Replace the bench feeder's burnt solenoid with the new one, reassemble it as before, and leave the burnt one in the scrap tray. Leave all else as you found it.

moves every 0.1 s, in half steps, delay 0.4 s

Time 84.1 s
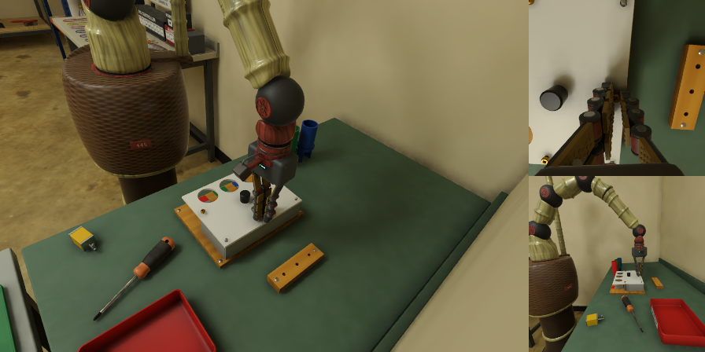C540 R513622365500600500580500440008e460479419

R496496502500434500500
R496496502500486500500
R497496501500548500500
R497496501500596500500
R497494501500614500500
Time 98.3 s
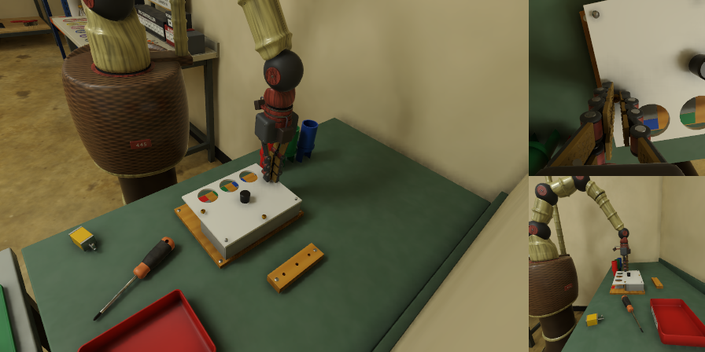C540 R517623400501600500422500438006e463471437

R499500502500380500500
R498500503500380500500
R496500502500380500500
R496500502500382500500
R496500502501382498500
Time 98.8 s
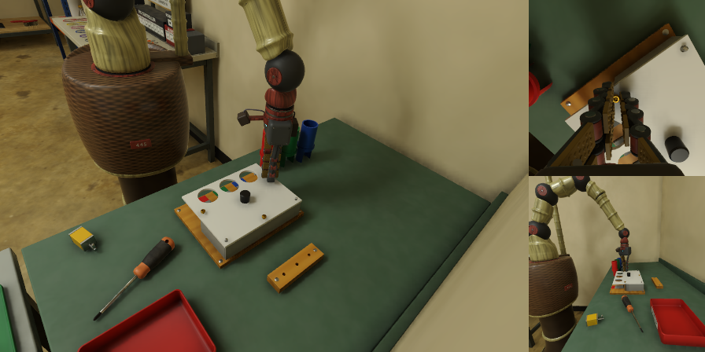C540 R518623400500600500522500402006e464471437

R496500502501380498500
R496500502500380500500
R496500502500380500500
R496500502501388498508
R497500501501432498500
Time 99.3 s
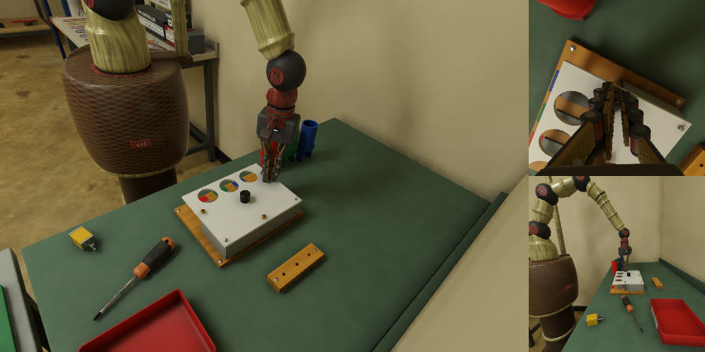C540 R518623400500600500597500477006e464471437

R497500501500486500500
R497498501500546500500
R498496499500594500500
R497494498498614499500
R494494501498618499500
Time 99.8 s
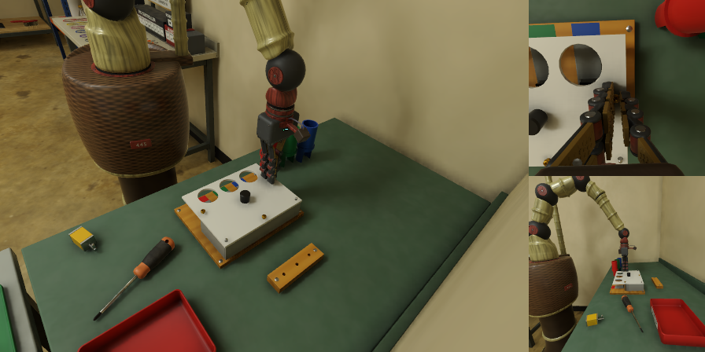C540 R518622401500600500574500567006e464471437

R496492502500618500500
R496496502500618500500
R497498501500618500500
R497496501500618500500
R496496500499618502500
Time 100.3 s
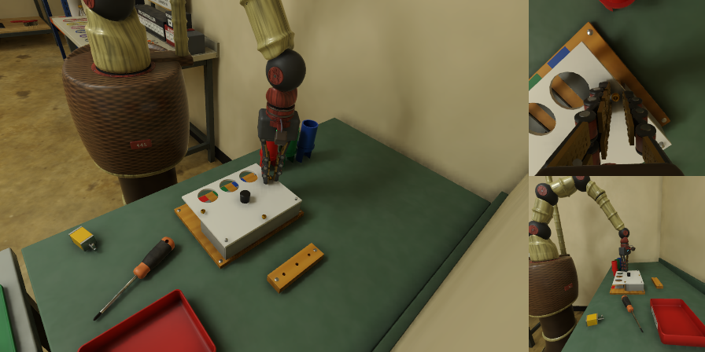C540 R518622400500600500600500494014e463471437

R496496500499618502500
R496496502500618500500
R496496502498616499500
R496496502498616499500
R496496502500618500500
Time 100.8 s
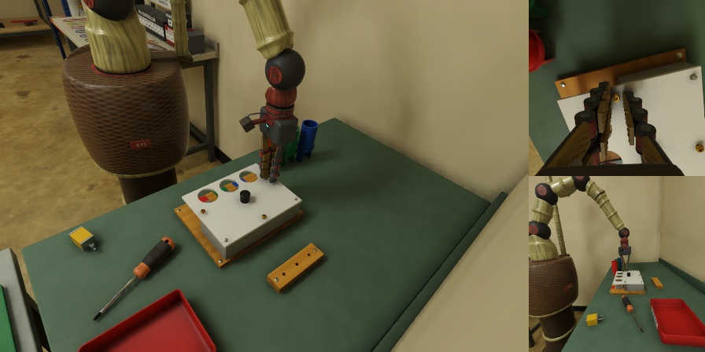C540 R517622400500600500538500407014e463471437

R497496501500618500500
R497498501500618500500
R496498502500618500500
R496496502500618500500
R498496503500618500500
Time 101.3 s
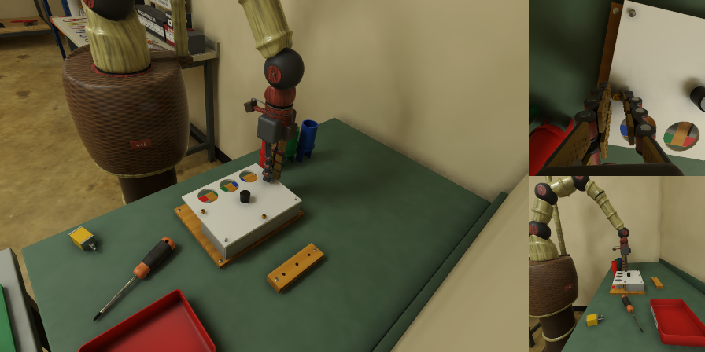C540 R517622400500600500433500425014e463470437

R498496503498618499500
R499496502498616499500
R499496502500616500500
R499496502500618500500
R499496502500618500500
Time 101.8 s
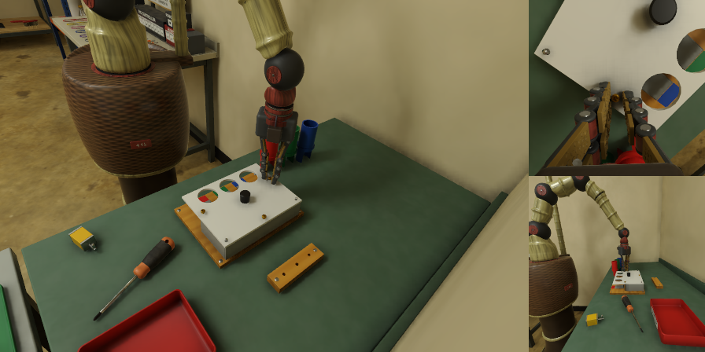C540 R517622400500600500404500528014e463471437

R499498502500618500500
R497500501499610502493
R497500501497568501500
R499500502498524499500
hold
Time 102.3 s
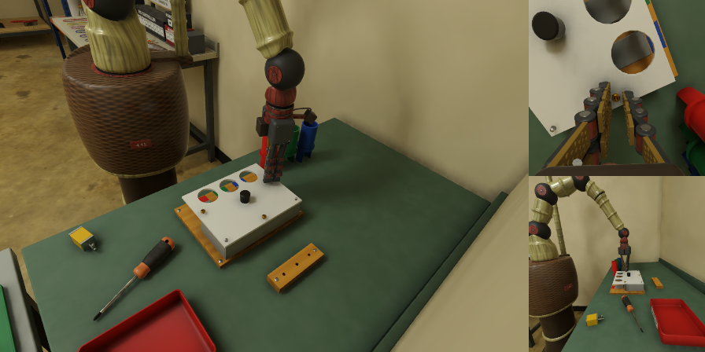C540 R517622401500600500483500598014e463471437

hold
R497498501500500500500
R497498501
hold
R497498501500500500497
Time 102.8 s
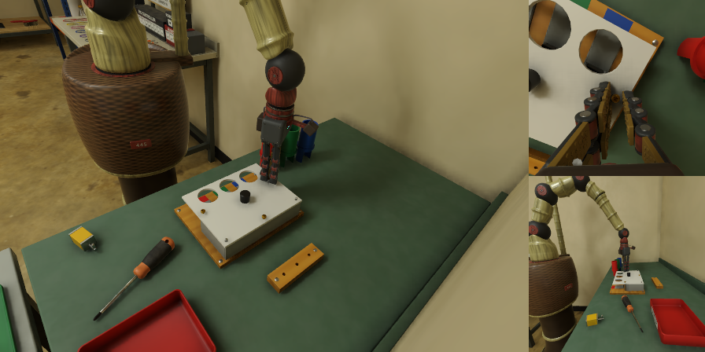C540 R518623401500600500535500594012e463471438

hold
hold
R497498501500450500500
R497498501500400500500
R497498501501382498500
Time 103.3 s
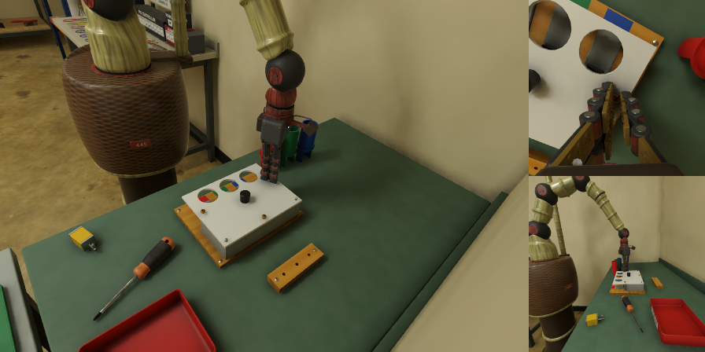C540 R517623401500600500535500594007e463471437

R497498501501382498500
R497498501500382500500
R497498501500380500500
R497498501500380500500
R497498501501380498500
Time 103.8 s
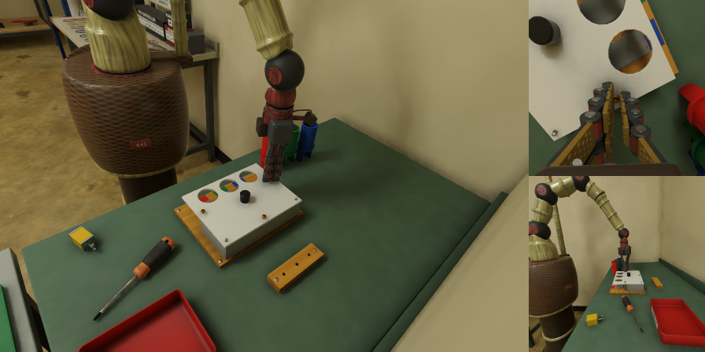C540 R517623401500600500467500594007e463471437

R497498501503380499500
R497498501500382500500
R497498501500382500500
R497498501500380500500
R497498501500380500500
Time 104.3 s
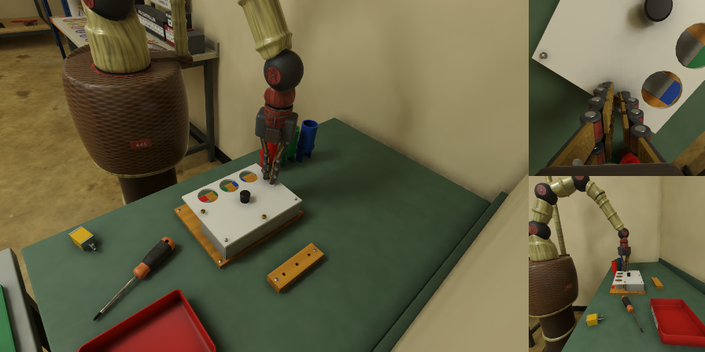C540 R517623400500600500401500511006e463471437

R497498501500382500500
R499498502502382501500
R499498502502382501500
R499498502500382500500
R499498502500382500500
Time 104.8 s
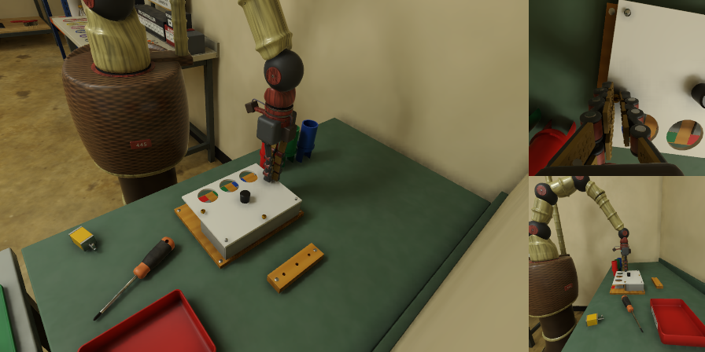C540 R517623400500600500447500415006e463471437

R499498502500382500500
R498498503500382500500
R498498503500382500500
R496498502500382500500
R496498502501382498500
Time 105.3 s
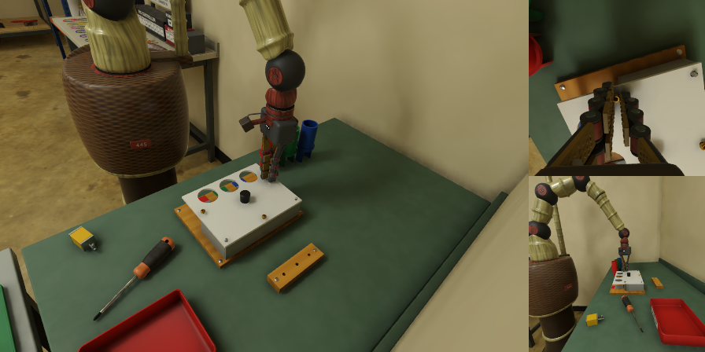C540 R518623400500600500553500415006e463471437

R496498502500382500500
R496498502500382500500
R496498502500390500508
R496498502500432500500
R497498501500486500500
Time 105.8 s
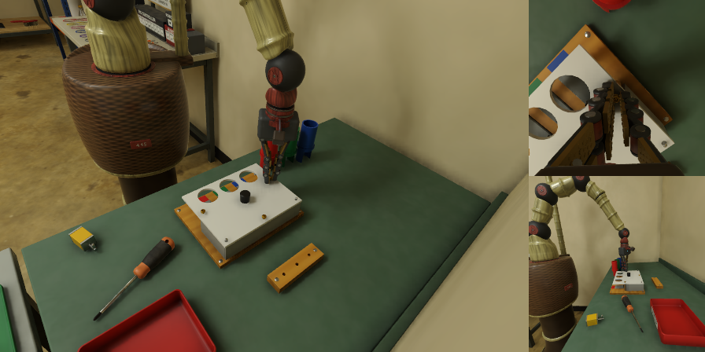C540 R518622400500600500599500511006e463471437

R497496501500548500500
R497496501500596500500
R496496500500616500500
R498494499498618499500
R498492499498618499500
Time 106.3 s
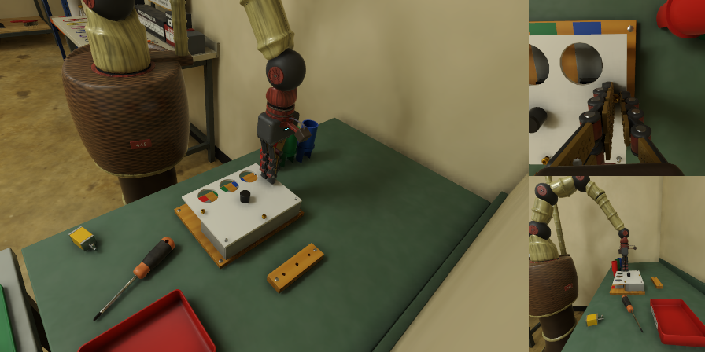C540 R518622401500600500578500563009e463471437

R497494501500618500500
R497496501500618500500
R498498499499618502500
R497496501499618502500
R497496501498616499500
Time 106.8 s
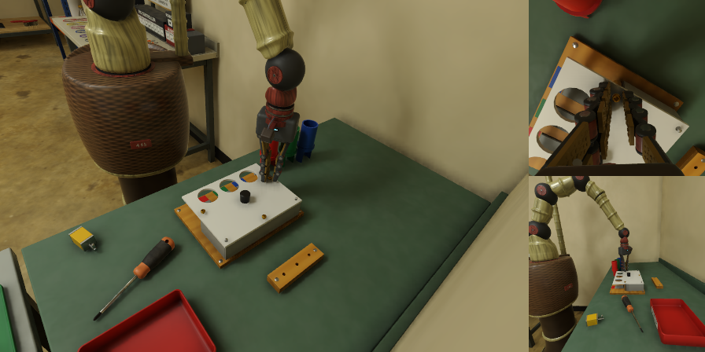C540 R517622400500600500592500461014e463471437

R497496501498616499500
R494496501500618500500
R496496502500618500500
R496496502500618500500
R496496502500618500500
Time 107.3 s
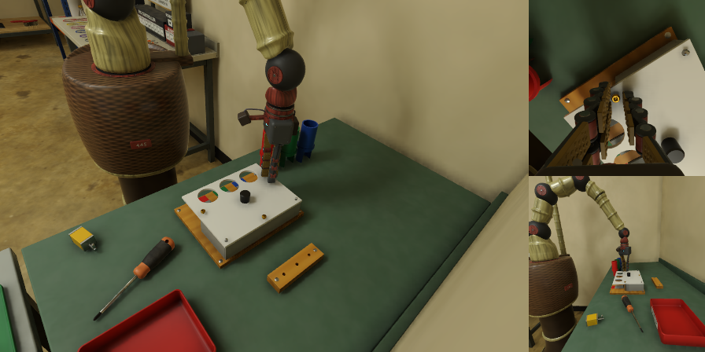C540 R517622400500600500505500400014e463471437

R496496502500618500500
R497496501498618499500
R499496502498618499500
R498496503500616500500
R498496503500616500500
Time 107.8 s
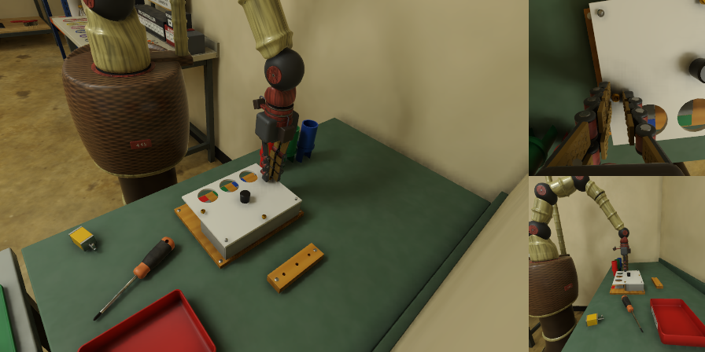C540 R517622400500600500412500452014e463471437

R497496501500618500500
R497496501500618500500
R499496502500618500500
R499498502498618499500
R499498502497618501500
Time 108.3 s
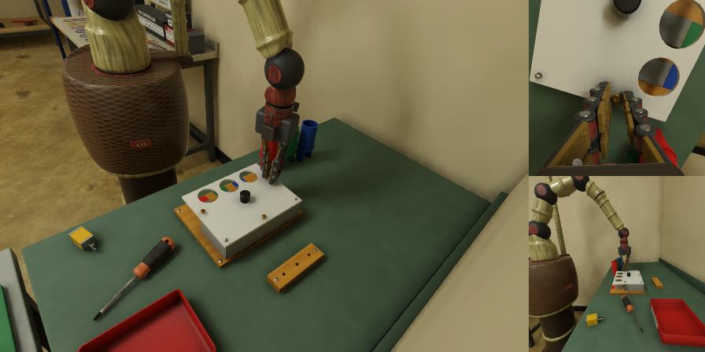C540 R517622401500600500418500557014e463471438

R498498503500608500493
R499500502500568500500
R497500501500526500500
R497498501
hold
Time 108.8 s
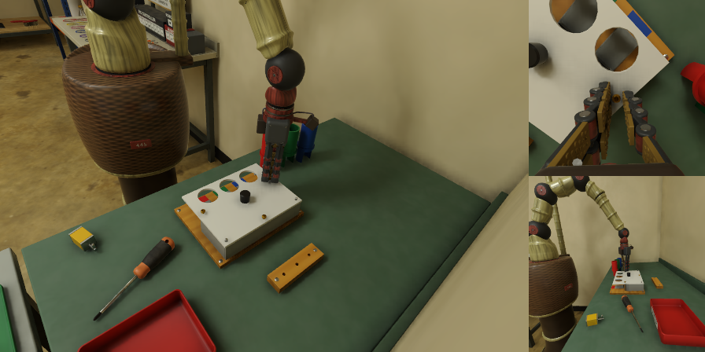C540 R517622401500600500515500599014e463471438

hold
hold
R497496501500500500497
hold
hold
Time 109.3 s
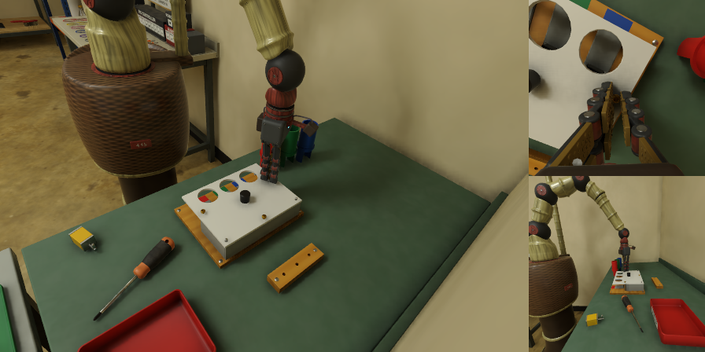C540 R518623401500600500535500594008e463471437

R497496501500450500500
R496496502500400500500
R496496500501382498500
R496496500501382498500
R496496500500382500500
